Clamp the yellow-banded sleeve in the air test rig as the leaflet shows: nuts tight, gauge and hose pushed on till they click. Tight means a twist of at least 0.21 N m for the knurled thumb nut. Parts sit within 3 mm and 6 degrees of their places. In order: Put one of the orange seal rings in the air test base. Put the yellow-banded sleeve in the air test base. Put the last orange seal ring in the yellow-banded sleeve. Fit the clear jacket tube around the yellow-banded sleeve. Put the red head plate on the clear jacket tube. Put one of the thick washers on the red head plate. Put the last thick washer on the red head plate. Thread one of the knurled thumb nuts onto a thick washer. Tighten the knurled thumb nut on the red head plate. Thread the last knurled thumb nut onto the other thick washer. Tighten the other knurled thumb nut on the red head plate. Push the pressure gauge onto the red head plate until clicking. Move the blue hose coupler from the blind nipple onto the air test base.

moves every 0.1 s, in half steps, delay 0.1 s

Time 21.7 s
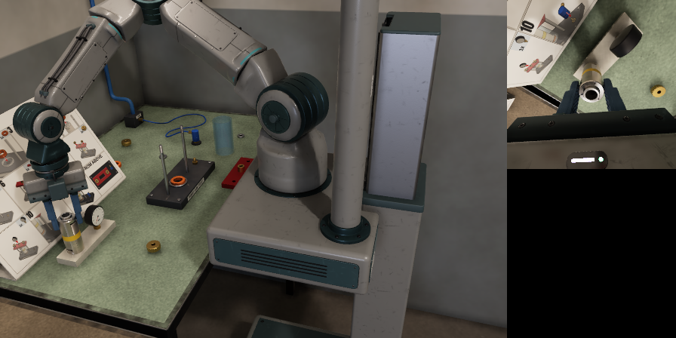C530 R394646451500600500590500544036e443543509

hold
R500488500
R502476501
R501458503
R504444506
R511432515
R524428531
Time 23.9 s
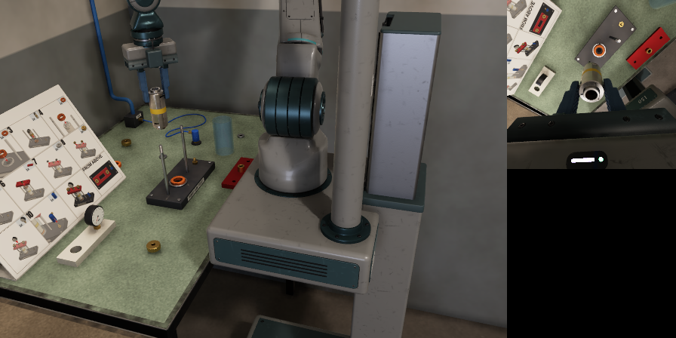C530 R438602510499600500590500544036e522523533

R509596514e482526525
R503600503e466526525
R500596500e461528528
R501582498e466528525
R501564498
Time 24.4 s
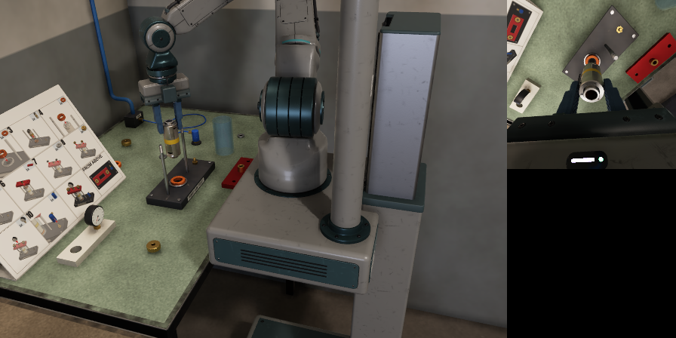C530 R441628515500600500590500544036e516531541

R501544498
R500526500
R502510501
hold
hold
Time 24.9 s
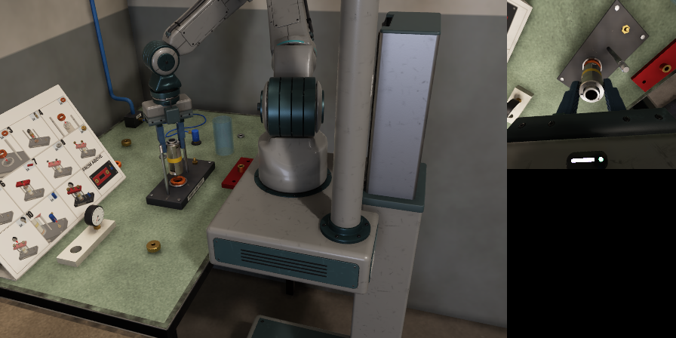C530 R441637515500600500590500544036e513534543

hold
R500508500498500499500
R500518500496500499500
R500522500
R500518500
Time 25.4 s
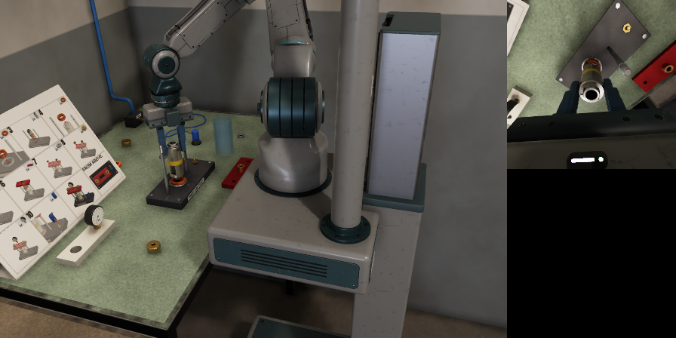C530 R441639515500600499590500544036e512535544

R503514499
R501510498
R500506500
hold
hold
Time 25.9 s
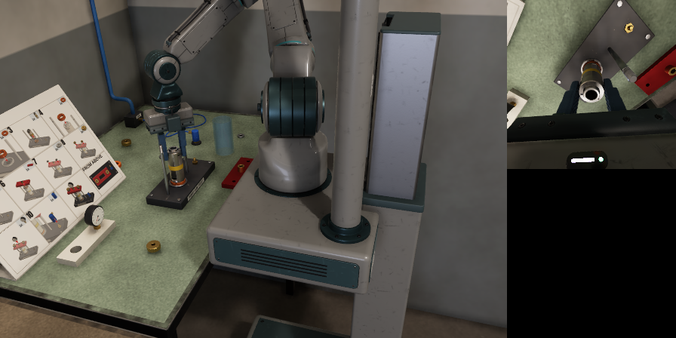C530 R441642515500600499590500544036e510537545

R500502500500500500515
R500502500500500500513
hold
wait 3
R500486500
R500470500
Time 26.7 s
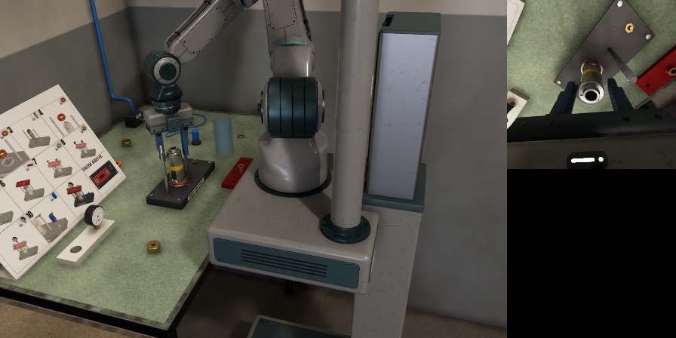C530 R441643515500600499590500544049e510537545

R500446500
R497430503e529476481
R482430512498502499500
R462446526496504499500
R434474543495506496500
